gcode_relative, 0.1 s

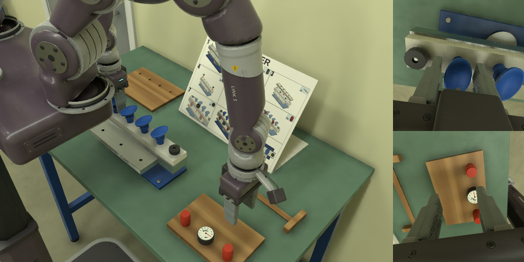R 211 -495 173, 0 0 -100, -100 0 0, 50. L 267 36 148, 0 0 -100, 0 -100 0, 46. Base. Camera -219 -786 838, 54 53 -65, 70 -71 0

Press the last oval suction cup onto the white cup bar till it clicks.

T1 G91 G1 X-0.3 Y0.0 Z0.1
T2 G91 G1 X0.0 Y0.0 Z0.0 A0.0 B0.0 C0.0 S44.4
